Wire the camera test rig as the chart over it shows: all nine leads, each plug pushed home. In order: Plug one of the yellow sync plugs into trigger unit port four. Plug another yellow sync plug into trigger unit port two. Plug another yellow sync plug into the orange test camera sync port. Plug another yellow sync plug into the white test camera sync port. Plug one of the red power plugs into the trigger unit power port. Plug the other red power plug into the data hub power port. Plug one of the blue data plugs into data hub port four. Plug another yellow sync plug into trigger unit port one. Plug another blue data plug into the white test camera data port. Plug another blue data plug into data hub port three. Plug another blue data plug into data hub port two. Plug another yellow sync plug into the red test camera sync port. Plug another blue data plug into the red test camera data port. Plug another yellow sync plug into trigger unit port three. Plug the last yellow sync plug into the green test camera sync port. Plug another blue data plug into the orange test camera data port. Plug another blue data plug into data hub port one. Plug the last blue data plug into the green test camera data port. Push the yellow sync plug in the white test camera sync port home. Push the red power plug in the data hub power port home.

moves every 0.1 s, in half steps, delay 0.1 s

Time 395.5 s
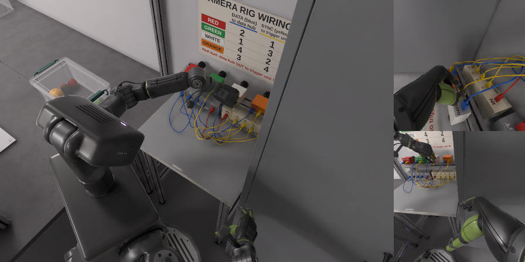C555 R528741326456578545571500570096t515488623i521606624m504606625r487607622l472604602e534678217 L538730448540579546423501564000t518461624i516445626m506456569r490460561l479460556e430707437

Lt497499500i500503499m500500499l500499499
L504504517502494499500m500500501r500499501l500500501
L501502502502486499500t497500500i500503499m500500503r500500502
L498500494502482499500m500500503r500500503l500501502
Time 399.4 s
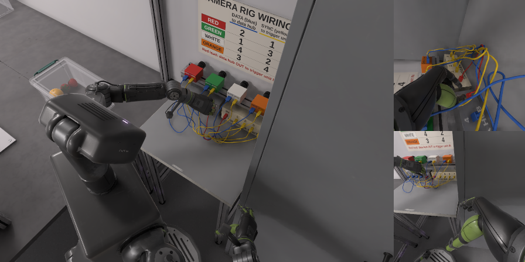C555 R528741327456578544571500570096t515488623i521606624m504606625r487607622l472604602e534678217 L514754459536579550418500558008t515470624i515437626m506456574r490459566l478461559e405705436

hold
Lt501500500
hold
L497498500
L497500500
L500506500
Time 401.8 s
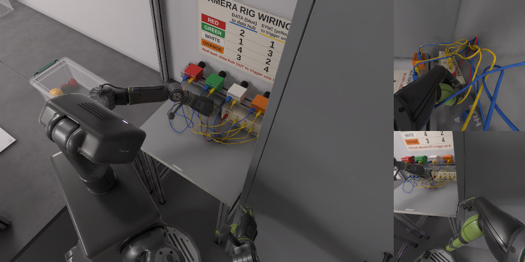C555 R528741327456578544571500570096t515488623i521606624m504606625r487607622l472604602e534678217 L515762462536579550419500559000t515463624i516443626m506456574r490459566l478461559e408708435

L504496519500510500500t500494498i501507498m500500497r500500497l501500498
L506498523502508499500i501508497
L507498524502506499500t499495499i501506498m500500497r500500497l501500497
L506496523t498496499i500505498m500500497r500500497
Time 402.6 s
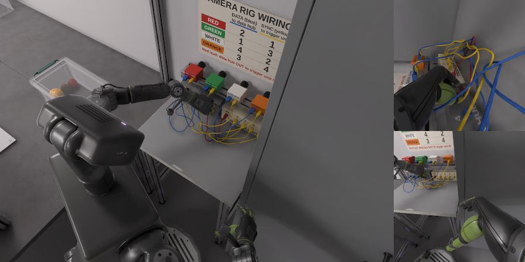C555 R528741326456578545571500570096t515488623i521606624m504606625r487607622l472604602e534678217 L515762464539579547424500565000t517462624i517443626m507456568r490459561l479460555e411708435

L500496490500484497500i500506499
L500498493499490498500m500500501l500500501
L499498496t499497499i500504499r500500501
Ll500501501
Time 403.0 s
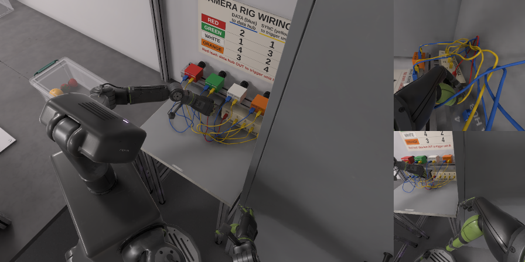C555 R529741327456578544571501570096t515488623i521606624m504606625r487607622l472604602e534678217 L515762463536579550419500558000t516463624i516444626m507456567r490459560l479459554e409708435

Lt500498500m500500502r500500501l500501501
Li501503499r500500501l500501501
Lm500500502r500500502l501500502
L498498497m500500502
Lt500498499
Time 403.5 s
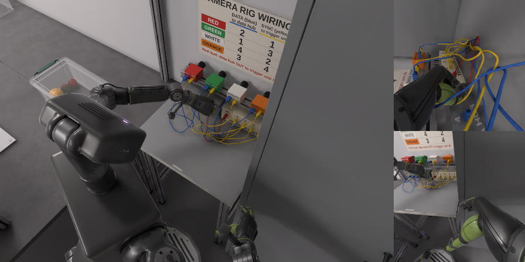C555 R528741327456578544571500570096t515488623i521606624m504606625r487607622l472604602e534678217 L515761463536579550418500558000t515463625i517444626m507456570r490459563l479460557e409708435

Li500502499r500501501
Lm500500501l500501501
Li500502500
Lr500500501
Lt500499500i500501500m500500501
Lt500503500i499496500m500500502r500500501l500500501
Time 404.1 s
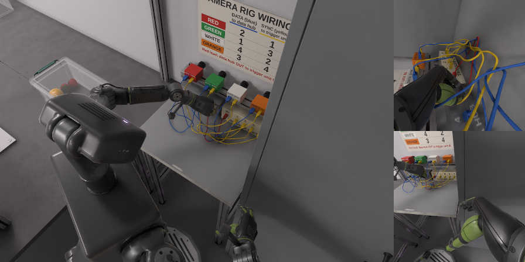C555 R528741327456578544571500570096t515488623i521606624m504606625r487607622l472604602e534678217 L515761462536579550418500558000t515463624i516445626m507456572r490460564l479461558e409708435

Lt500506500i499493499r500500501
Lt500506500i499493500l500500501
Lt500505500
Lt500503500
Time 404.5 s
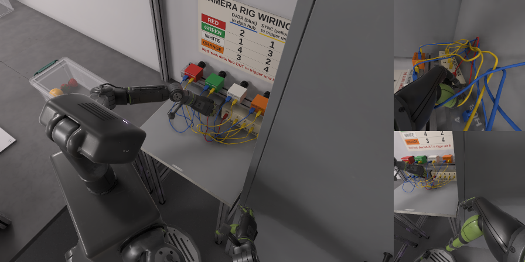C555 R528741327456578544571500570096t515488623i521606624m504606625r487607622l472604602e534678217 L515762462536579550418500558006t515469624i515438626m507456574r491460565l479461559e409708435

Lt500502500i500499500
hold
L498492497t501501500
L494484492
L491474484500498500500
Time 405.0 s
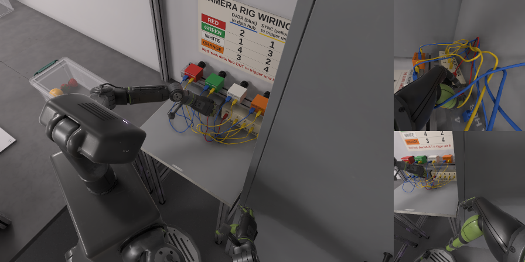C555 R528741327456578544571500570096t515488623i521606624m504606625r487607622l472604602e534678217 L515761462536579550418500558009t515471624i515437626m507456574r491460566l479461559e408708435

L492464474t500499500
L494456463
L496454452
L495452447
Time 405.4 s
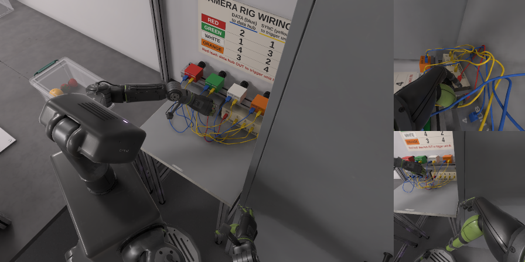C555 R528741327456578544571500570096t515488623i521606624m504606625r487607622l472604602e534678217 L514754457535579550418500557009t516470624i515437626m507456574r491460566l479461559e405705436

L494448446
L491436448
L485426454
L489416466
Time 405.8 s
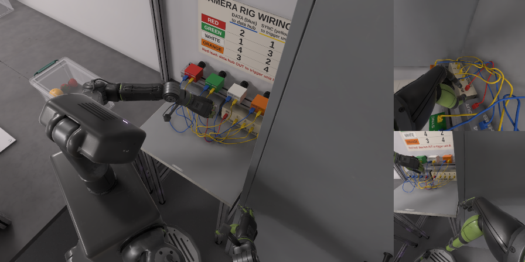C555 R528741327456578544571501570096t515488623i521606624m504606625r487607622l472604602e534678217 L513745447535579550418500557008t516470624i515437626m507456574r491460566l479461559e402702437

L497412478
L501426487
L501450494
L499472498
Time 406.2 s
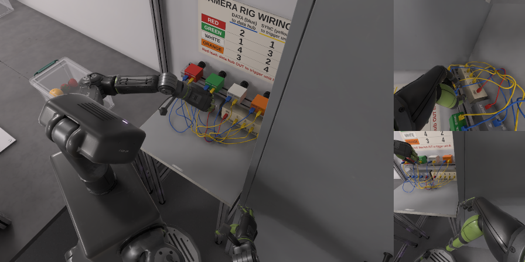C555 R528741327456578544571500570096t515488623i521606624m504606625r487607622l472604602e534678217 L511725440535579550418500557008t515470624i515437626m507456574r491460566l479461559e402696439

hold
hold
hold
L490488500t500509500i500490500
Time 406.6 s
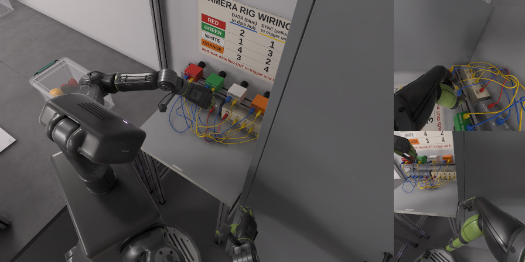C555 R528741327456578544571500570096t515488623i521606624m504606625r487607622l472604602e534678217 L511722440535579550418500557008t515470624i515437626m507456574r491460566l479461559e403695440

L478474500t500513500i500486500
L461456500
L448442499
L441432500
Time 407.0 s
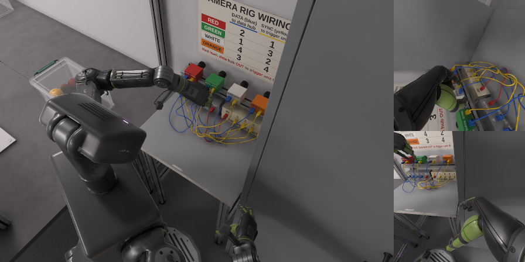C555 R529741327456578544571501570096t515488623i521606624m504606625r487607622l472604602e534678217 L507717440535579550418500557025t515481624i515425626m507456574r491460566l479461559e398690440

L437430500
L437430498
L443436496
L457450498
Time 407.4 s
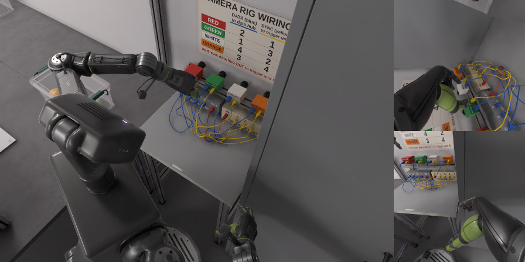C555 R528741327456578544571500570096t515488623i521606624m504606625r487607622l472604602e534678217 L494702440535579550418500557028t515483624i515423626m507456574r491460566l479461559e384667437

L474466501
L488484501
L497494502
hold
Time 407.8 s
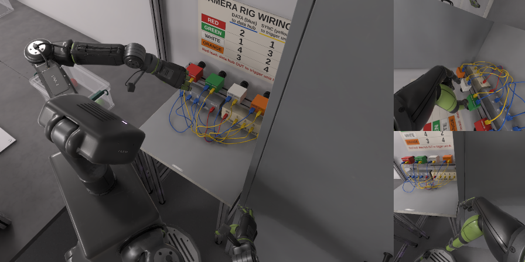C555 R528741327456578544571500570096t515488623i521606624m504606625r487607622l472604602e534678217 L487694440535579551418500557028t515483624i515423626m507456574r491460566l479461559e377652431

hold
hold
hold
hold
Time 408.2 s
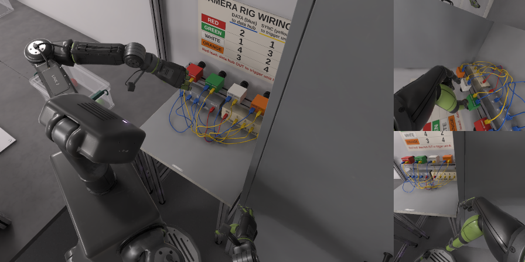C555 R528741327456578544571500570096t515488623i521606624m504606625r487607622l472604602e534678217 L487694440535579550418500557028t515483624i515423626m507456574r491460566l479461559e377652431

hold
hold
hold
hold
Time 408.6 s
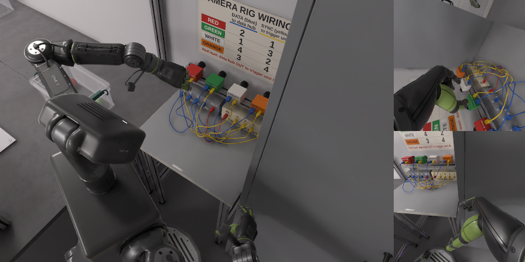C555 R528741327456578544571500570096t515488623i521606624m504606625r487607622l472604602e534678217 L487694440535579550418500557028t515483624i515423626m507456574r491460566l479461559e377652431

hold
hold
hold
hold
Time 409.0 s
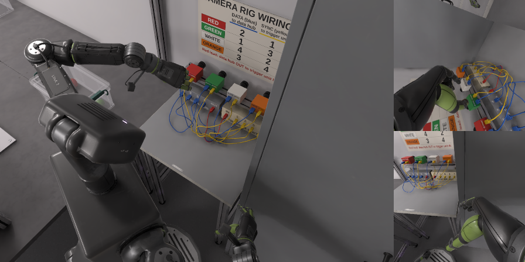C555 R528741327456578544571500570096t515488623i521606624m504606625r487607622l472604602e534678217 L487694440535579550418500557028t515483624i515423626m507456574r491460566l479461559e377652431

done
